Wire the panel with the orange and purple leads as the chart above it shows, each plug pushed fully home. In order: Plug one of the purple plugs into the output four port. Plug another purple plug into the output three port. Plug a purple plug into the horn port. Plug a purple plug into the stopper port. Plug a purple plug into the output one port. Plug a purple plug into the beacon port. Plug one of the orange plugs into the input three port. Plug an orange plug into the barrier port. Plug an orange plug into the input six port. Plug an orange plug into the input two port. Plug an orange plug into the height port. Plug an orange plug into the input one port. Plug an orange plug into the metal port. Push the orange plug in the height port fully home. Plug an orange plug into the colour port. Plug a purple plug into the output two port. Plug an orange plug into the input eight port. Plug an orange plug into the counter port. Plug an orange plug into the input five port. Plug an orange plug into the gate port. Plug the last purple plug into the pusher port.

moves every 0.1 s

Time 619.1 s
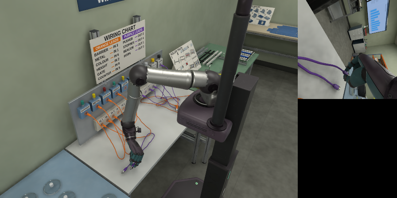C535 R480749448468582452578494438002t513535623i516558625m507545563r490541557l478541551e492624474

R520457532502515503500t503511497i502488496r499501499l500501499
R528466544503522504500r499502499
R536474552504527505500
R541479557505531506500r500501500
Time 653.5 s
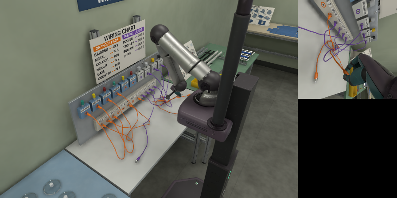C535 R554718571542585532444496583001t512536624i516558626m507545563r490543556l478541551e517594526

R478474494500456499500
R476476496501456498500
R474477497501457498500
R473478498502457499500
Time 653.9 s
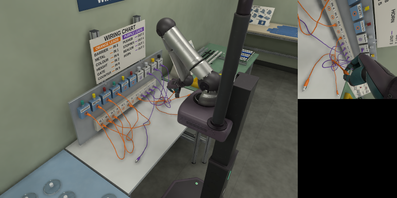C535 R545709570522584549411498545001t512536624i516558626m507545563r490543556l478541551e524586527

R470481498502456499500
R468484499502456499500
R464487501502456499500
R461489502502456500500
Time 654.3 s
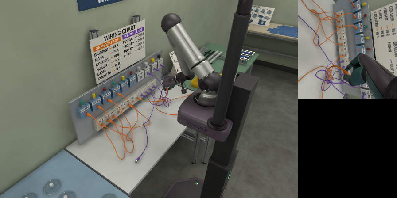C535 R532704569496583556400498495001t512536624i516558626m507545563r490543556l478541551e530580527

R459491503502456500500
R459491503502456500500
R459491505502457500500e494507502
R459492506502459500500
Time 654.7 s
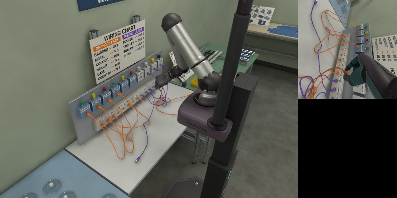C535 R517701570469582549415499447001t512536624i516558626m507545563r490543556l478541551e531580528

R460495508502464501500
R462498509501471501500
R465500512501479501500
R468502515501487501500
